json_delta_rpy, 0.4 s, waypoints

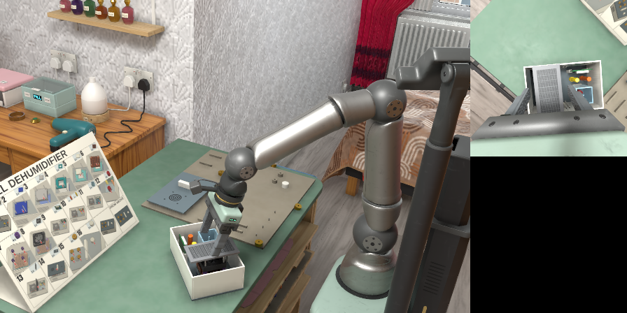R 379 295 135, 25 16 -96, 74 -66 9, 76. Base. Camera -121 1188 921, 39 -79 -47, -88 -47 5

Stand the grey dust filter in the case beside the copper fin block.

{"arm": {"position": {"x": -11.3, "y": 6.6, "z": 4.0}, "rotation": {"roll": -12.9, "pitch": -10.6, "yaw": -1.4}, "grip": 0.12}}
